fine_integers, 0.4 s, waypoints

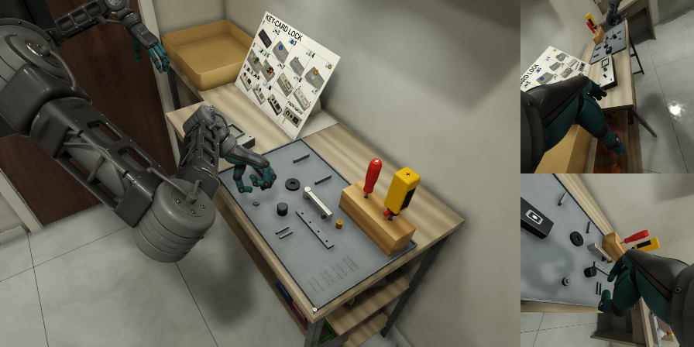R 408 -343 94, -14 -46 -87, 91 -40 7, 10, tips 17 29 107, 18 64 107, 6 43 74, -10 40 66. L 376 337 154, 0 0 -100, -43 90 0, 96, tips 15 12 123, 21 -106 124, 4 -106 125, -13 -107 122. Base. Camera 93 -871 783, 37 60 -71, 85 -53 -1
40809,-34295,9388,23244,14895,-5410,960,1723,2902,10661,1814,6400,10739,582,4324,7403,-1002,4039,6606,37631,33661,15353,-6856,30641,-72,9600,1507,1204,12307,2108,-10567,12423,399,-10621,12530,-1252,-10687,12155,0,0,0

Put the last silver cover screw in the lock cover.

35974,-48498,8678,27560,10379,-4609,1008,1710,2898,10661,1811,6395,10732,575,4328,7417,-1002,4056,6605,37609,33650,15359,-6855,30644,-53,9600,1504,1197,12309,2111,-10565,12424,396,-10618,12530,-1256,-10690,12154,17,1,0
